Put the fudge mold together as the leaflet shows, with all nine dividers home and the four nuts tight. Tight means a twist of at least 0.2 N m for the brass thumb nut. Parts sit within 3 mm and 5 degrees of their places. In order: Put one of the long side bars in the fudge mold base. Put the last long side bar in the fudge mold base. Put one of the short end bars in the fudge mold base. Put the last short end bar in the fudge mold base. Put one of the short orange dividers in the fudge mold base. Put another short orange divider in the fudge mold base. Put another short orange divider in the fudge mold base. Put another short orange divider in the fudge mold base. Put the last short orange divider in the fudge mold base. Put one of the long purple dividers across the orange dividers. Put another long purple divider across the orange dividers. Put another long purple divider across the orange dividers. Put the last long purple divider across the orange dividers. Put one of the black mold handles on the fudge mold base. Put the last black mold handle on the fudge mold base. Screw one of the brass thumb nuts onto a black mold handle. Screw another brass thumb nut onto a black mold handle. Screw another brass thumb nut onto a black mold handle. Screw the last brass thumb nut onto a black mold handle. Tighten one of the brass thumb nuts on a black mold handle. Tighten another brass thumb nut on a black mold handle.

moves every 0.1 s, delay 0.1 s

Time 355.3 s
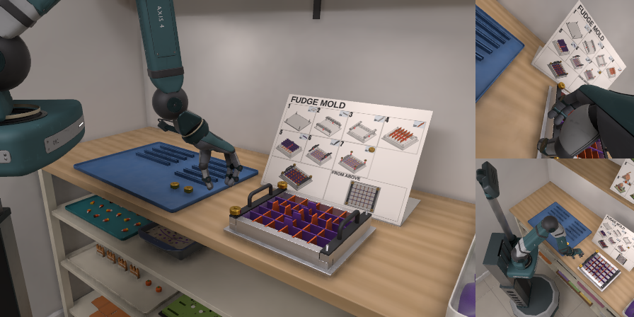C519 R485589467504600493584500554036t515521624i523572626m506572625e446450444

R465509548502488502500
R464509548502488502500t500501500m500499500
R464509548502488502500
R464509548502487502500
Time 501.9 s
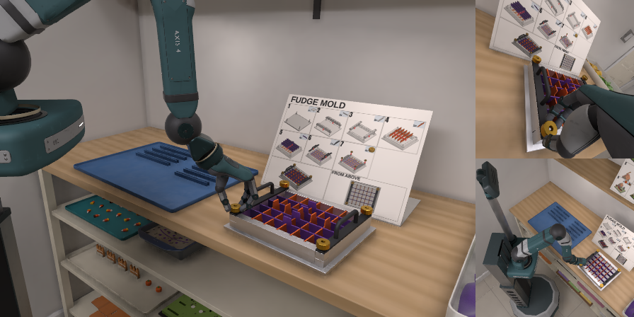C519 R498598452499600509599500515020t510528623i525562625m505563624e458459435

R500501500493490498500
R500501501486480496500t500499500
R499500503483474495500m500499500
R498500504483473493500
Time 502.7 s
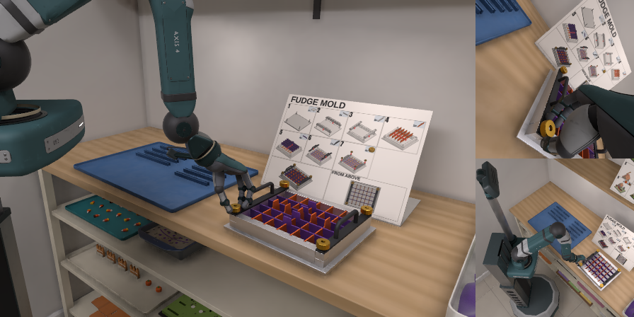C519 R498598452520595477576500565023t514527624i524565626m506565625e458460439

Ri500499499m500496500
Rt501503499i500497499m500501500
R499502499t502518496i499491498m500495498
Rt504533488i498483494m499488494
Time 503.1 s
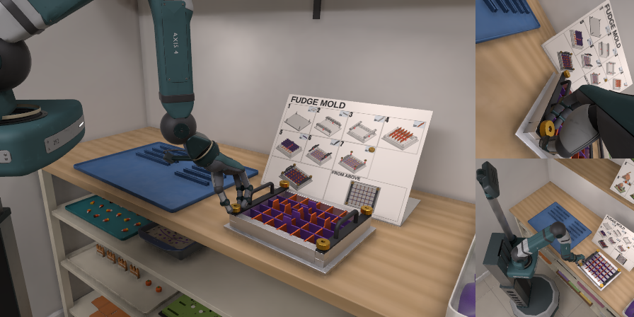C519 R498598452522594476575499567022t514526624i524564626m506563625e458460439

Rt506542481i496477491m499482491
hold
R500502500500501501500
R501501499504506504500
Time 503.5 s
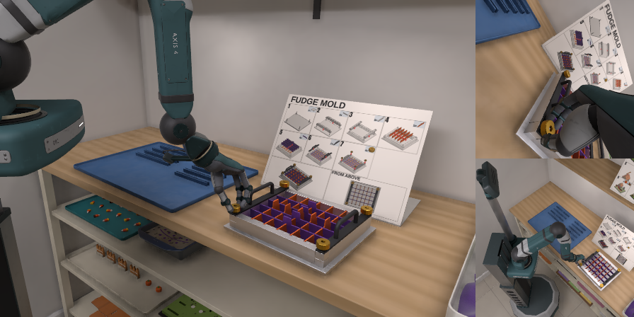C519 R498598452522595476575500566018t513529624i522563626m505561624e458460439

R502501498508512506500i498477491
R502501498510516507500
R502501498510516507500
R501501497510517507500
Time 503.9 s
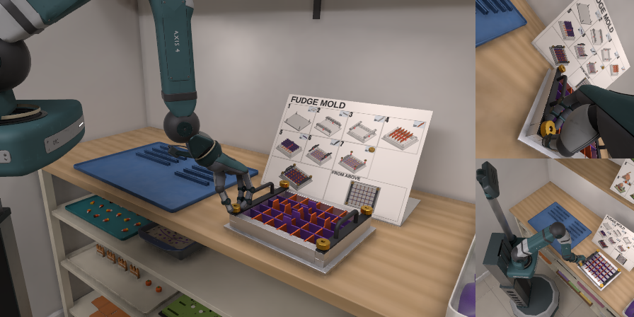C519 R498598452510598485586499551017t510530624i525561625m506561624e458459438

R501501497510517506500
R501501497511517505500
R501501497510517504500t514539481i495480492
R500501497508513503500
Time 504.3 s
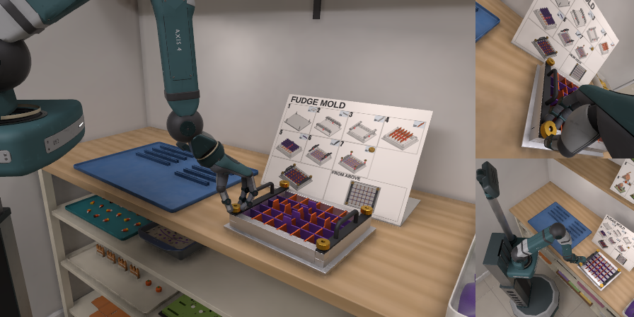C519 R498599451501600498595500530015t507531623i525561625m506561624e458459436

R500501498505509502500
R500501498504506501500
R500501498504506501500t517537482i496478491m499482492
R500501498504506501500
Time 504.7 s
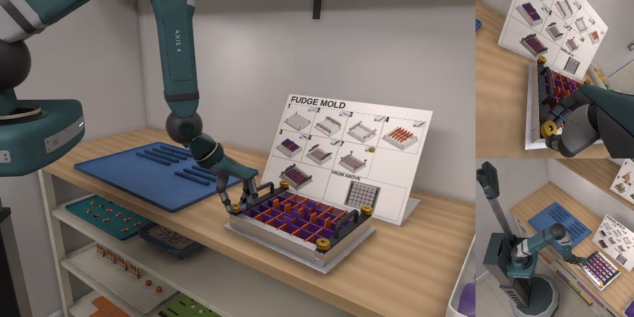C519 R498599451499600505598500521014t506532623i524562626m505561624e458459436

R501501498504506501500t519537482
R501501498504506501500
R501500499504506501500t520537482i494477490m502485493
R501500499504506501500
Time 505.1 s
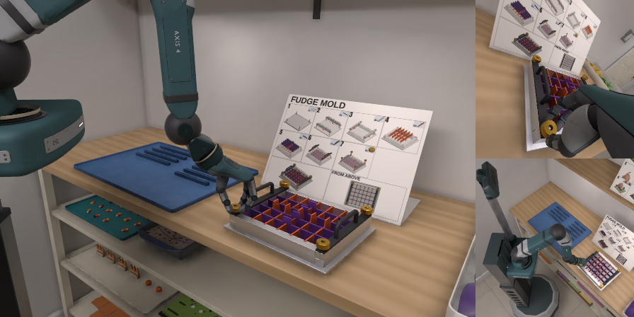C519 R498599451499600510599500513013t506533622i524562626m503560624e459459435

R501501499504506501500
R500500499504506500500
R500500501505507500500
R500500501507510500500
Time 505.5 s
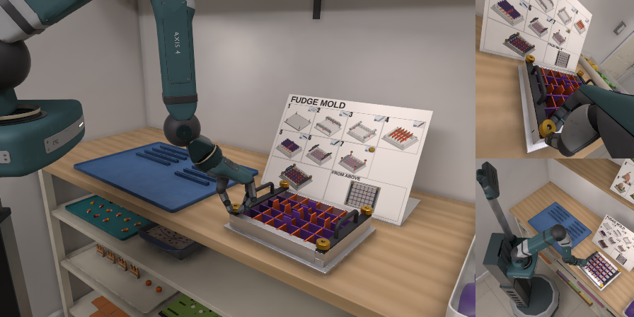C519 R498599451499599516600500505009t510535622i516562625m505557624e459460435

R500500500510513500500t517535482i504475490m500485492
R500500500509511500500
R501500501506508499500t512532483i504475490m500494497
R502500501505506499500
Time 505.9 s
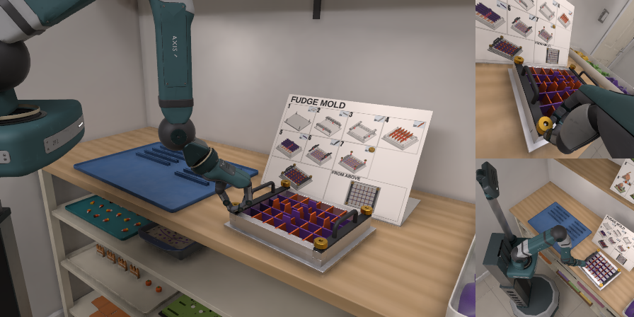C519 R497599451502596526600500490002t514538622i517563626m505546618e460461434

R502500501504505500500
R503499502504505499500t509532484i504474489m500497499
R503499502504505499500t507531484i504474489
Rm500497499
